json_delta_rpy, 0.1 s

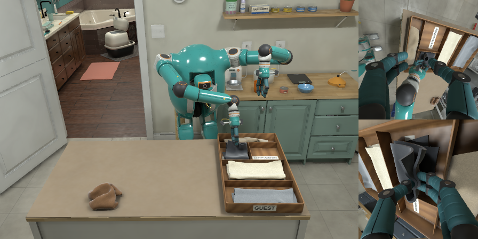R 570 87 866, 53 -6 -84, -83 17 -54, 0, tips 0 -10 147, 12 5 147, -12 3 146. L 476 259 1106, 26 -7 -96, 97 -4 26, 39, tips 0 29 146, 12 -28 147, -12 -28 147. Base. Camera 2030 -469 1878, -86 14 -48, 18 98 -3

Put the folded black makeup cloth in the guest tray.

{"right": {"position": {"x": -1.7, "y": -0.5, "z": -1.6}, "rotation": {"roll": 0.1, "pitch": -0.4, "yaw": 0.0}}}
